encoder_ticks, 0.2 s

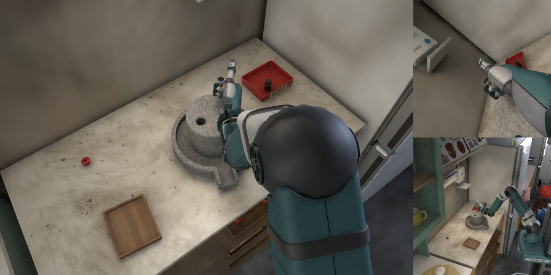R joints 39 42 112 -54 100, 606 -404 193, 100 -5 -2, -5 -97 -24, 0, tips 65 95 80, 22 38 62, 5 41 62. Torso joints 580. Base. Camera 214 19 789, 39 -40 -83, -76 -64 -5
2493,2523,3321,1430,3191,0,65,95,80,22,38,62,5,41,62,580,0,0,2048

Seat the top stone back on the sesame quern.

2493,2545,3316,1378,3150,0,64,95,80,23,79,105,5,77,109,580,0,0,2048
